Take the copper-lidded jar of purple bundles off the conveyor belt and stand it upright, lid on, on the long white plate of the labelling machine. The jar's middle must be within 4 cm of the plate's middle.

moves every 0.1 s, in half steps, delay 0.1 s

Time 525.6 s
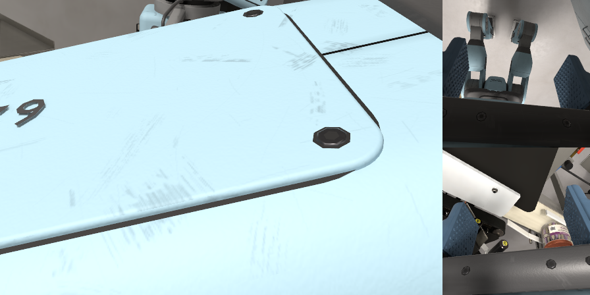C530 R491552365500600500400500497094e530506273 L360536387500600500600500503094e266511359

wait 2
R503502499500498500500
R507506497500496500500
R510508495501494503500
R512512496501492503500
R514516497502490501500e508528491
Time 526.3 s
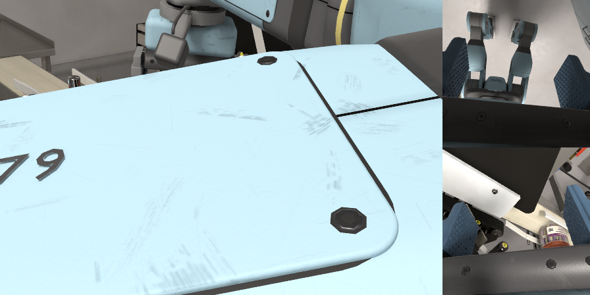C530 R493554365499600500400499493094e531510272 L360536387500600500600500503094e266511359

R515520495502488504500e508536491
R512522496502484504500e510548492
R510526499502480504500e509554496
R506530501502478504500e508558498
R499532506502476504500e506564509
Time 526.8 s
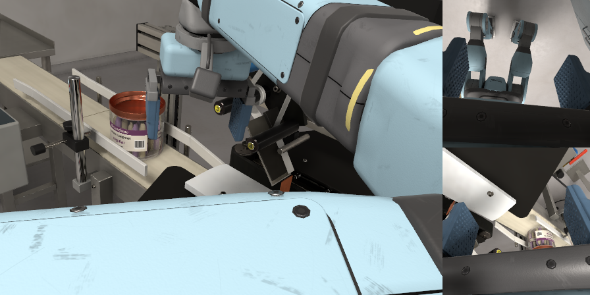C530 R497560364495600502403496477094e533521270 L360536387500600500600500503094e266511359

R489534510502472504500e506568518
R483534516503468502500e502570520
R475532522505464503500e498568529
R465528526505462503500e493562542
R458524531504462500500e490560548
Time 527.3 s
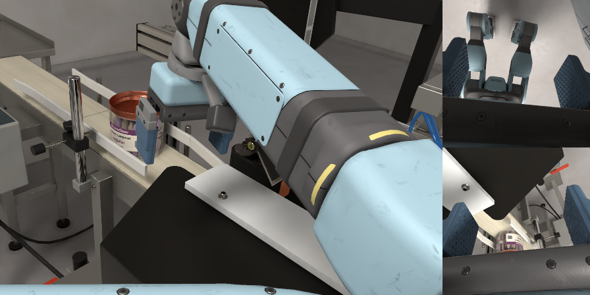C530 R492569368491599504414494449094e534540275 L360536387500600500600500503094e266510359

R450518535505460499500e485556554
R445514537507458497500e482542560
R441508539508458495500e480534563
R439500538509460494500e476530565
R439494535507460493500e476518565
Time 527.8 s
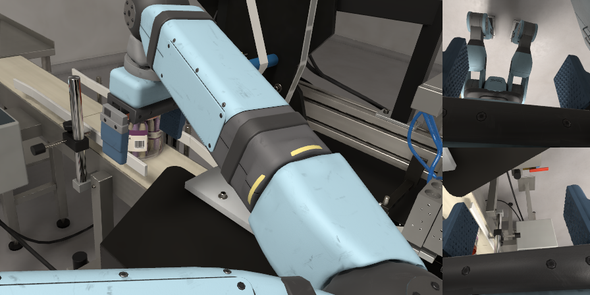C530 R477573378492599506441500419094e530554291 L360536387500600500600500503094e266510359

R440490533507462493500e476512563
R443488531508466491500e476506558
R448488527508468491500e478498552
R453484523505472491500e478498547
R460484520505476491500e478498543
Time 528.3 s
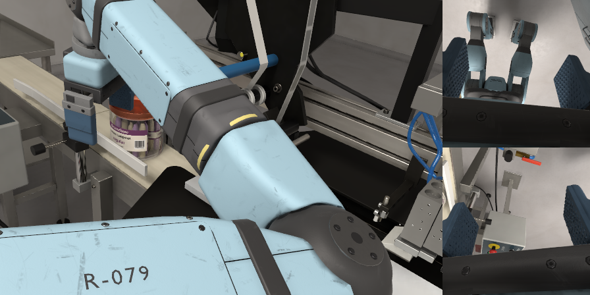C530 R461570387498599511472510404094e523557308 L360536387500600500600500503094e266511359

R467488515504480493500e482498533
R475490510503486495500e487494525
R484492507502492497500e493494515
R491496504501496498500
hold
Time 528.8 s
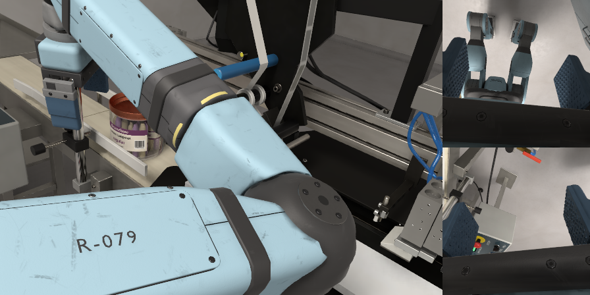C530 R454567390502599513487514402094e518556316 L360536387500600500600500503094e266511359

hold
hold
R500506500 L500506500
R500518500e501516498 L500518500e500518500
R500534500e501534498 L500534500e500534500
R502546501e501542498 L500546500e500542500
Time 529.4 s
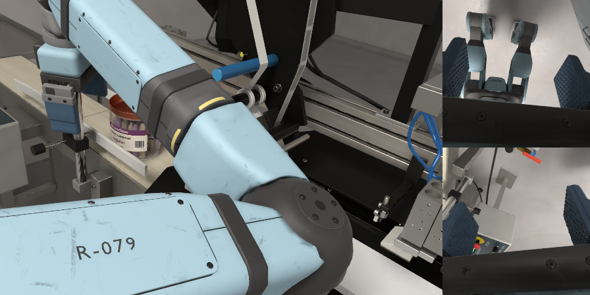C530 R454570390502599514487514402094e518557317 L360539386500600500600500503094e266512359

R502550501e502544497 L500550500e499546502
R500544500e501542498 L500544500e500542500
R498540499e500540500 L500538500e500540500
R500538500e500540500 L500538500e500540500
R500538500e500540500 L500538500e500538500
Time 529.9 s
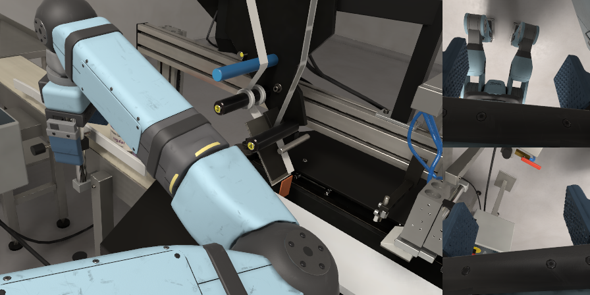C530 R454582390502599513487514402094e518569316 L360552387500600500600500503094e266524359

R500538500e500538500 L500540500e500538500
R500536500e500536500 L500536500e500536500
R500526500e499532502 L500526500e501532498
Re499520502 Le499520497
hold
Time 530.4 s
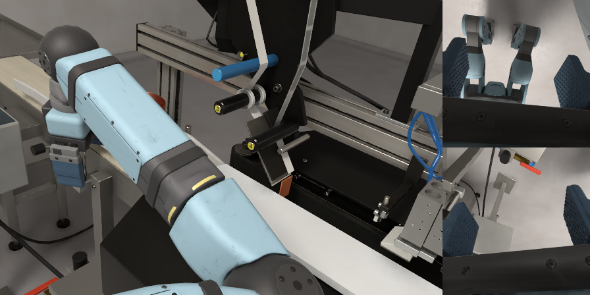C530 R454592391502599513487514402094e518579316 L360561387500600500600500503094e266535359

hold
hold
hold
R501502522
R503502544500500500494
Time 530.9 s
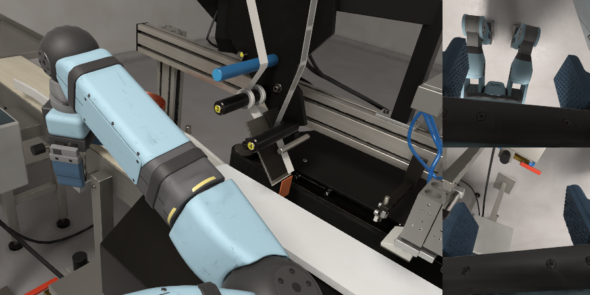C530 R454591391502599513487514402094e518580317 L360560387500600500600500503094e266535359

R503502560
R503500568501498498491
R502500577
R501502583502500501495
R502506588
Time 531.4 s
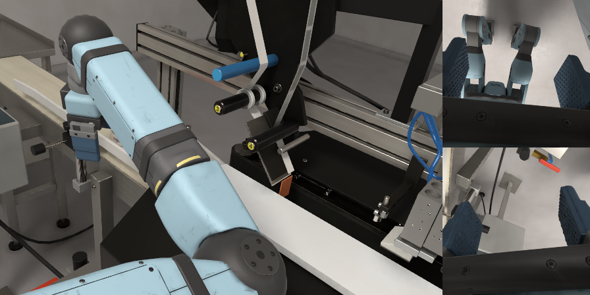C530 R455591410502599513488513402079e511581327 L360560387500600500600500503094e266535359

R505506592501500498495
R503506591
R501506590503500499494
R502506588
R502504585503500499494
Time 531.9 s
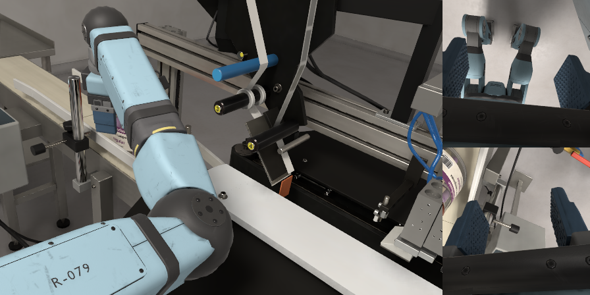C530 R456593435502599513488513402068e497580342 L360560387500600500600500503094e266535359

R500506580
R500508577501500498495e441476543
R500510573e440472541
R498510564502500501496
R498510557
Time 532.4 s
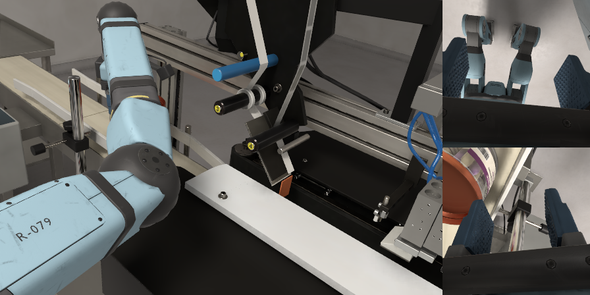C530 R456596456502599513488513402053e481574355 L360560387500600500600500503094e266535359

R499510551503500499496
R499510544
R498508538
R497508528
R497506520
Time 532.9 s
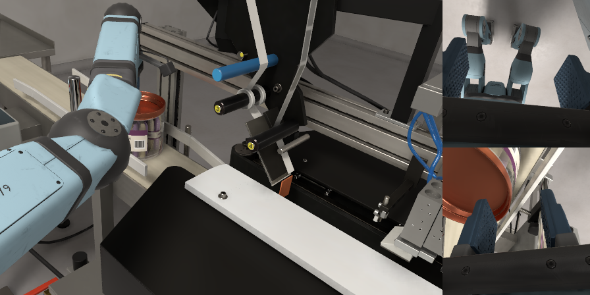C530 R456598468501599514488514402049e464568363 L360560387500600500600500503094e266535359

R500504512
hold
hold
hold
R499508502500502500496
R501514503500502500492
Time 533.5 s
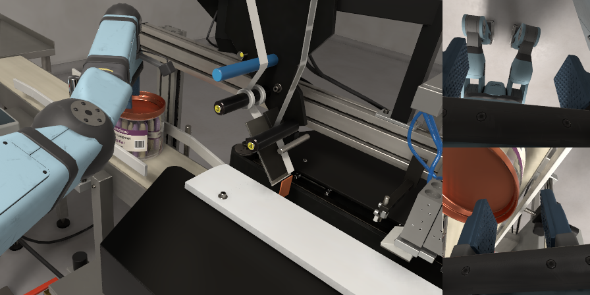C530 R455599470502599514488514402049e459566365 L360560387500600500600500503094e266535359

R502520504
R502524504500500500488
R501528505
R501530505500500500496
R501530505
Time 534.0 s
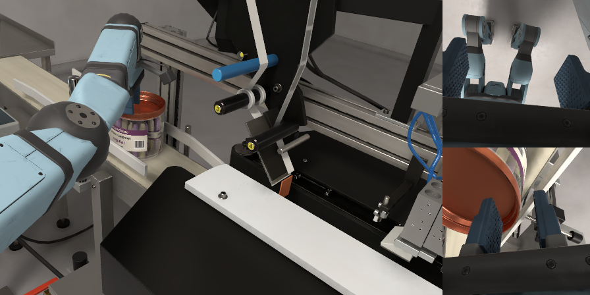C530 R456605471502599514488514402037e456567365 L360560387500600500600500503094e266535359

R502528504500500500497
R501522503
R499516502
R499508502
hold
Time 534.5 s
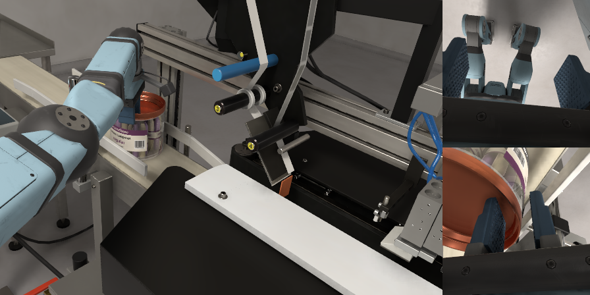C530 R456611472501599514488514402030e453569366 L360560387500600500600500503094e266535359

hold
hold
R500500500501502498470
hold
hold
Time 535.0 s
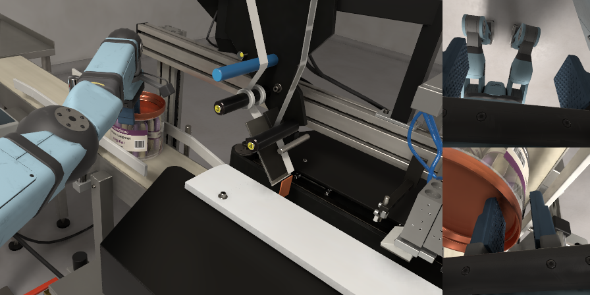C530 R456612473502599514487515402030e453569366 L360560387500600500600500503094e266535359

hold
hold
R502500501500498500500
hold
hold
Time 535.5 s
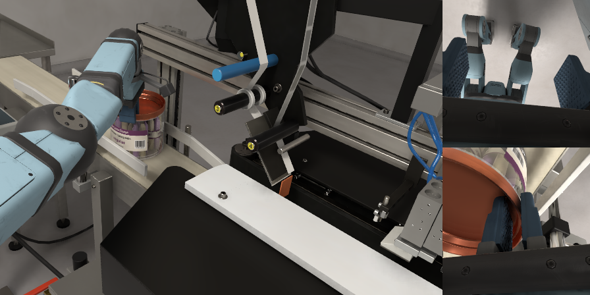C530 R456612472502599514488514402014e452569366 L360560387500600500600500503094e266535359

hold
R500496500
R498492499500502500500
R498486499
R498480499500500500500
R499480497
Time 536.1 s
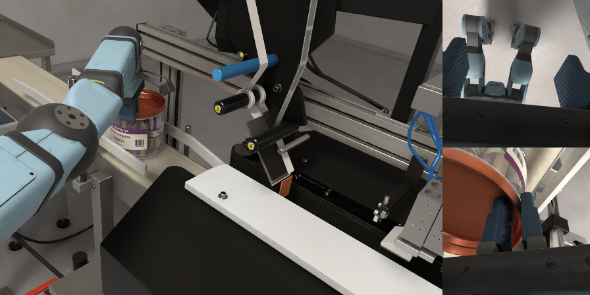C530 R456610472502599513487513402014e453569366 L360560387500600500600500503094e266535359

R498480496500500500500
R499480497
R498480499
R499486497500500500500
R501490498
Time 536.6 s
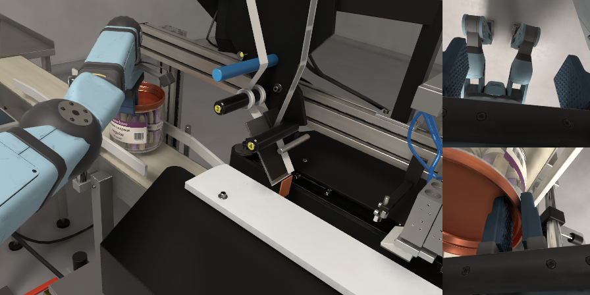C530 R456605471502599512487512402014e454567366 L360560387500600500600500503094e266535359

R500494500
hold
hold
hold
R501490498502498501500
R501482498
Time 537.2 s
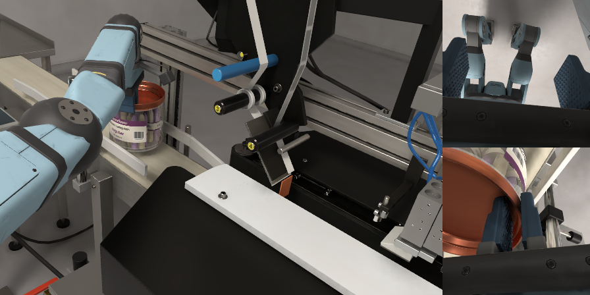C530 R456605471502599511487512402013e454566366 L360560387500600500600500503094e266535359

R504474498
R502470497500500500500
R501466494
R502464492
R504464490
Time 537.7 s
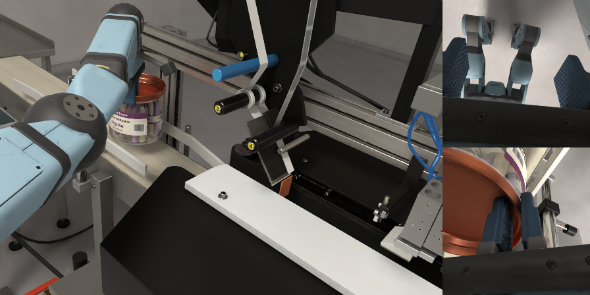C530 R456598470501599511488511401014e456564365 L360560387500600500600500503094e266535359

R501464487
R501464479e541498490
R503466469500500500500e552504485
R502470462e557512479
R502472454e561516477
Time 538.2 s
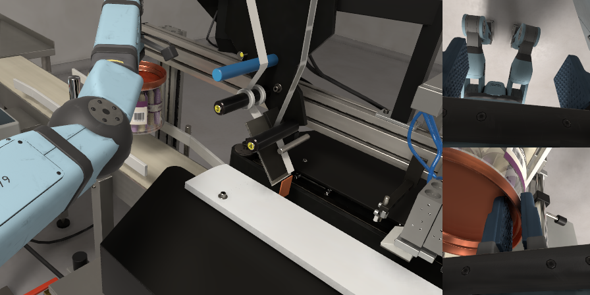C530 R457588465502599511488511401014e466564362 L360560387500600500600500503094e266535359

R502474447e562520472
R502474440499500502500e561516469
R500476434
R496480434
R496480434e554508465
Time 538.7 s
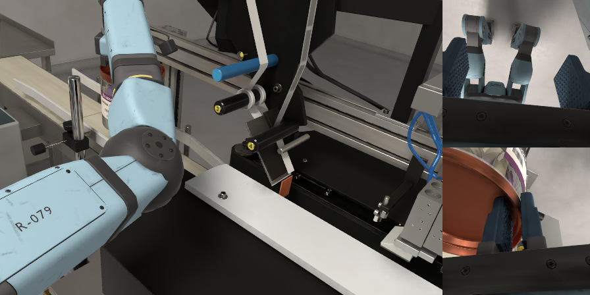C530 R457582449501599510488510401013e483569354 L360560387500600500600500503094e266535359

R497478432e558488463
R495476431e556474462
R493476430e553470460
R492480429e552468457
R490482428e549468458
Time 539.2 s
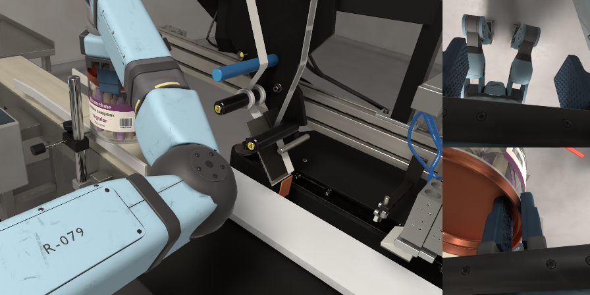C530 R455576430501599510488510401013e498566343 L360560387500600500600500503094e266535359

R493480428500502500500e542476458
R497476425e539484458
R499478422500504500500e538496460
R502482419500506500500e534508460 Le502502501
R508482423500506500500
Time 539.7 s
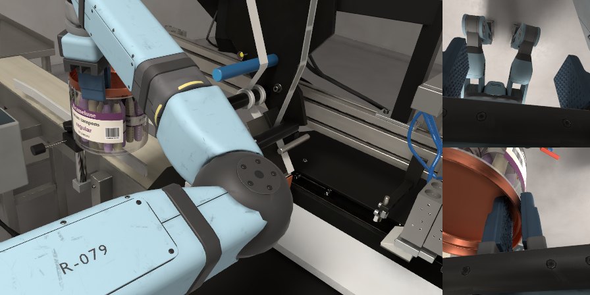C530 R454571409502599510486510402013e510561331 L360560387500600500600500503094e266535359

R514484424502508501500
R519484423502510501500
R524484423500510500500
R532490428500510500500
R538494434500512500500
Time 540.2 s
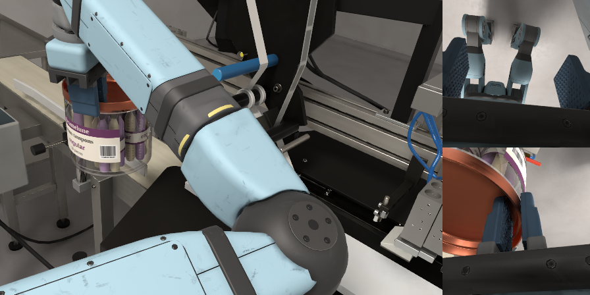C530 R458567388502599510478510403013e520562317 L360560387500600500600500503094e266536359

R543494437500512500500
R548492440500512500500
R552494442502512501500
R555498445502512501500
R557500446500512500500
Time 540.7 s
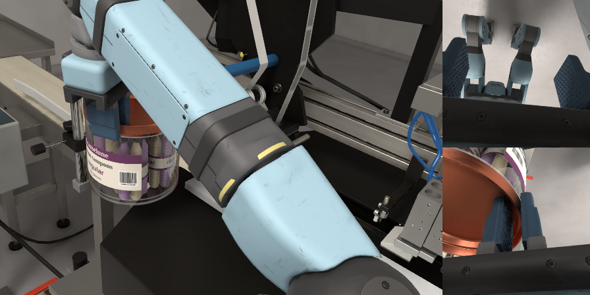C530 R470566370503599510467510406013e529561297 L360560387500600500600500503094e266536359

R556498450501512498500
R556498455501512498500
R556496459500512500500
R555498463500512500500
R558500467501510498500
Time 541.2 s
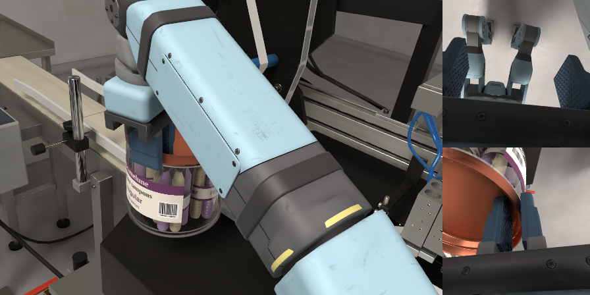C530 R486566356504600509456510411013e534559275 L360560387500600500600500503094e266536359

R561498474501508498500
R562496479500508500500
R560498483500508500500
R559498487501506498500e500502465
R559498492501506498500
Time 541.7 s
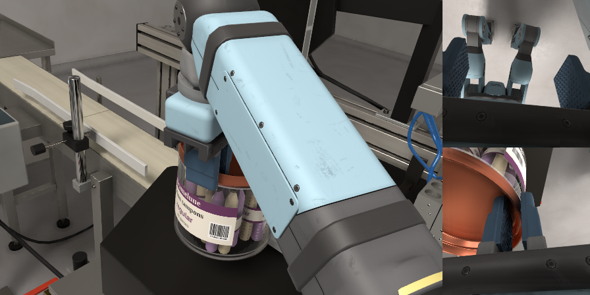C530 R503566349504600508449509415013e534557259 L360560387500600500600500503094e266536359

R560500494503506499500
R557502499
R555500503501502498500
R550502507
R544504508501502498500
